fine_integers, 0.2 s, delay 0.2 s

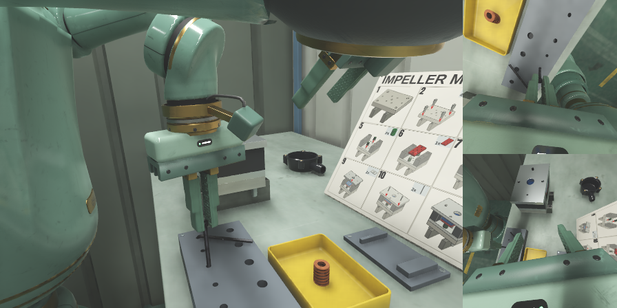R 510 -117 248, -23 67 -71, 95 32 0, 70. L 316 -151 108, 0 0 -100, -97 -25 0, 9. Base. Camera 265 -479 287, 26 92 -27, 95 -29 -7
51025,-11750,24814,-14237,-19783,-5851,6985,31556,-15131,10809,24863,-19184,9,884,0,0,0

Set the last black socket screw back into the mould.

51021,-11715,24822,-14229,-19805,-5853,6985,31579,-15241,12738,24861,-19190,2,0,9,16,0
